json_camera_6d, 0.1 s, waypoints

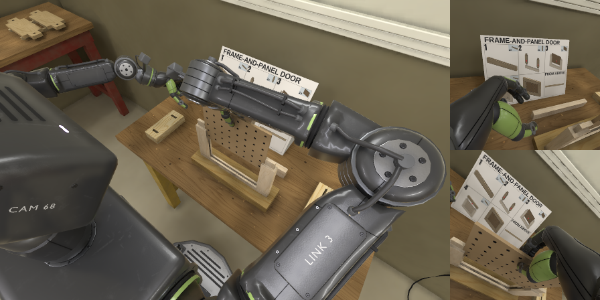R 25 -80 584, 5 57 82, 62 -66 42, 1, tips 14 37 124, 23 53 125, 6 54 125, -10 42 56, -22 42 51. L -121 -174 763, 57 76 30, -62 64 -45, 44, tips 15 -18 125, 23 -76 125, 6 -76 125, -10 -40 66, -21 -39 60. Base. Camera 1535, -2 -59 -81
{"right": {"position": [0.025, -0.080, 0.584], "rotation": [-0.785, -0.486, 0.385, 0.618, -0.663, 0.423], "gripper": 0.001, "thumb": [0.014, 0.037, 0.124], "index": [0.023, 0.053, 0.125], "middle": [0.006, 0.054, 0.125], "ring": [-0.010, 0.042, 0.056], "little": [-0.022, 0.042, 0.051]}, "left": {"position": [-0.121, -0.174, 0.763], "rotation": [0.540, -0.073, -0.839, -0.617, 0.643, -0.454], "gripper": 0.044, "thumb": [0.015, -0.018, 0.125], "index": [0.023, -0.076, 0.125], "middle": [0.006, -0.076, 0.125], "ring": [-0.010, -0.040, 0.066], "little": [-0.021, -0.039, 0.060]}, "base": [0.000, 0.000, 0.000]}

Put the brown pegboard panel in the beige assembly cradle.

{"right": {"position": [0.029, -0.041, 0.644], "rotation": [-0.776, -0.491, 0.395, 0.628, -0.663, 0.408], "gripper": 0.001, "thumb": [0.017, 0.052, 0.119], "index": [0.021, 0.046, 0.122], "middle": [0.005, 0.047, 0.122], "ring": [-0.010, 0.041, 0.057], "little": [-0.022, 0.042, 0.050]}, "left": {"position": [-0.121, -0.175, 0.764], "rotation": [0.540, -0.073, -0.838, -0.617, 0.643, -0.454], "gripper": 0.044, "thumb": [0.015, -0.017, 0.124], "index": [0.023, -0.077, 0.125], "middle": [0.006, -0.077, 0.125], "ring": [-0.010, -0.040, 0.065], "little": [-0.021, -0.039, 0.060]}, "base": [0.000, -0.001, 0.000]}
